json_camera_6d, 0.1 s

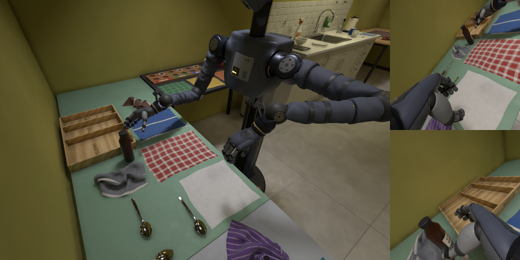R -311 -13 974, -27 88 -38, -95 -19 23, 88, tips 15 -5 125, 21 98 125, 4 98 125, -12 99 122, -28 98 106. L 158 97 743, -2 79 61, 99 -7 12, 44, tips 15 -17 124, 21 -77 125, 4 -76 125, -12 -77 122, -27 -80 110. Base. Camera 732, 2 -79 -61
{"right": {"position": [-0.311, -0.013, 0.974], "rotation": [-0.130, -0.425, -0.896, -0.954, -0.192, 0.230], "gripper": 0.088, "thumb": [0.015, -0.005, 0.125], "index": [0.021, 0.098, 0.125], "middle": [0.004, 0.098, 0.125], "ring": [-0.012, 0.099, 0.122], "little": [-0.028, 0.098, 0.106]}, "left": {"position": [0.158, 0.097, 0.743], "rotation": [-0.138, -0.609, 0.781, 0.990, -0.070, 0.121], "gripper": 0.044, "thumb": [0.015, -0.017, 0.124], "index": [0.021, -0.077, 0.125], "middle": [0.004, -0.076, 0.125], "ring": [-0.012, -0.077, 0.122], "little": [-0.027, -0.080, 0.110]}, "base": [0.000, 0.000, 0.000]}

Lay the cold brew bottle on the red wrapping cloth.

{"right": {"position": [-0.312, -0.009, 0.973], "rotation": [-0.131, -0.424, -0.896, -0.954, -0.192, 0.230], "gripper": 0.088, "thumb": [0.015, -0.005, 0.125], "index": [0.021, 0.098, 0.125], "middle": [0.004, 0.098, 0.125], "ring": [-0.012, 0.098, 0.122], "little": [-0.028, 0.100, 0.105]}, "left": {"position": [0.158, 0.097, 0.743], "rotation": [-0.139, -0.609, 0.781, 0.990, -0.071, 0.121], "gripper": 0.045, "thumb": [0.015, -0.017, 0.124], "index": [0.021, -0.077, 0.125], "middle": [0.004, -0.077, 0.125], "ring": [-0.012, -0.078, 0.122], "little": [-0.027, -0.080, 0.110]}, "base": [0.000, 0.000, 0.000]}
